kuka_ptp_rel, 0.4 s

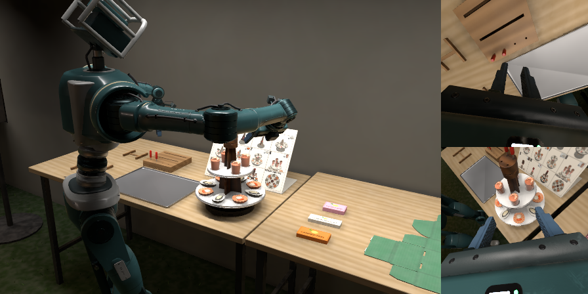R joints 92 55 -96 82 -40 68 105, 521 -199 1110, 0 76 -65, 100 0 0, 75. L joints 68 84 -84 88 89 -74 -4, 384 536 946, -1 -1 -100, -13 -99 1, 26. Torso joints 480. Base. Camera -198 -1380 1543, 41 85 -32, 90 -44 0

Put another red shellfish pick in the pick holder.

L: PTP_REL {A1 -6.28, A2 -2.74, A3 -2.70, A4 -8.60, A5 2.46, A6 8.98, A7 -6.37}
